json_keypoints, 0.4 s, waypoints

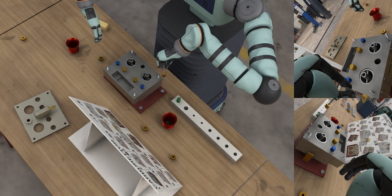R 476 -172 966, -1 0 -100, 36 93 0, 54, tips 13 6 105, 18 73 105, 3 72 105. L 398 126 990, 0 0 -100, -85 53 0, 0, tips 13 -30 104, 15 -44 106, 6 -38 53. Base. Camera 1048 630 2143, -38 -33 -86, -73 68 6
{"right": {"points": [476.5, -172.4, 1086.1, 462.6, -206.7, 966.1, 488.9, -137.3, 966.1], "thumb": [12.8, 5.7, 104.7], "index": [17.8, 72.5, 105.5], "middle": [3.0, 72.4, 104.9]}, "left": {"points": [397.8, 126.4, 1110.4, 389.5, 131.8, 990.4, 406.4, 121.1, 990.4], "thumb": [12.6, -29.9, 103.8], "index": [14.8, -44.3, 105.8], "middle": [5.6, -37.6, 53.2]}, "base": [0.0, 0.0, 0.000]}

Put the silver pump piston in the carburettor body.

{"right": {"points": [476.5, -173.3, 1086.0, 462.6, -207.4, 965.9, 489.0, -137.9, 966.1], "thumb": [13.0, 5.8, 104.7], "index": [17.7, 72.9, 105.4], "middle": [3.1, 72.3, 104.8]}, "left": {"points": [406.2, 55.1, 1113.8, 397.7, 60.4, 993.8, 414.9, 50.2, 993.8], "thumb": [15.7, -38.9, 101.8], "index": [16.0, -34.6, 102.2], "middle": [5.6, -37.6, 52.3]}, "base": [-0.1, 0.0, 0.000]}
